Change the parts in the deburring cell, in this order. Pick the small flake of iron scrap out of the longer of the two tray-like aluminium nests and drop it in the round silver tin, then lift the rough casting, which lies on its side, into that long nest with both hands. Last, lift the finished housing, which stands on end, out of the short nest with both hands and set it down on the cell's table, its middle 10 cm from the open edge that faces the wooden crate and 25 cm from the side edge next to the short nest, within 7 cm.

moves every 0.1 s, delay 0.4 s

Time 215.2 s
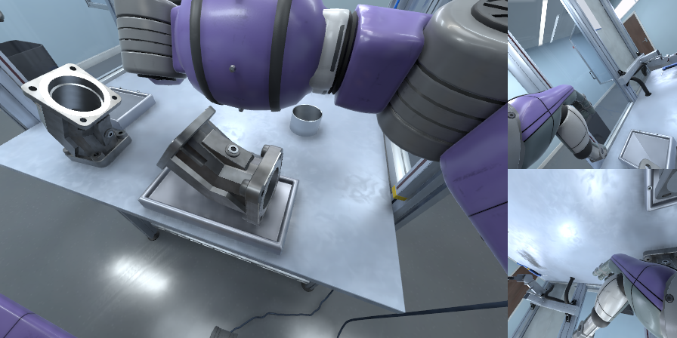C549 R456532360471478593478596516096t515488623i521606624m504606625r488607622e541517285 L402511344478588541545547424060t515491624i521416625m504416625r487415621e378523263

hold
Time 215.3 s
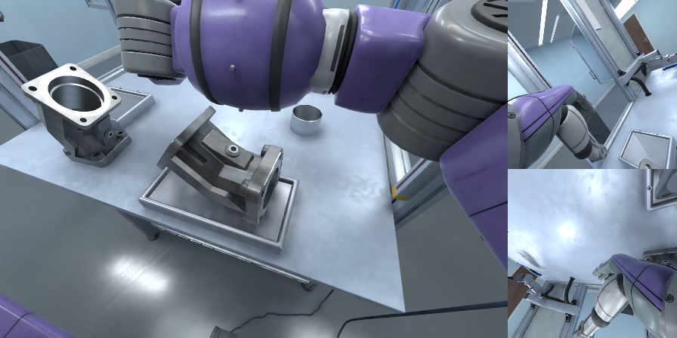C549 R456532360471478593478596516096t515488623i521606624m504606625r488607622e541517285 L402511344478588541545547424060t515491624i521416625m504416625r487415621e378523263

hold
hold
hold
hold
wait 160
done
